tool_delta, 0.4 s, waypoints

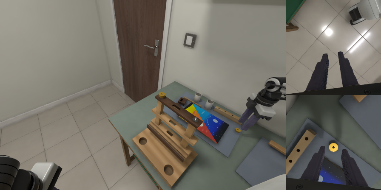R 541 526 382, 0 100 0, -32 0 -95, 39. L -241 477 51, 0 100 0, 1 0 -100, 24. Base. Head -20 40. Camera 1377, 0 64 77, 100 0 0

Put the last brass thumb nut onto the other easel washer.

R498500551501500501500 L500500500 E501500
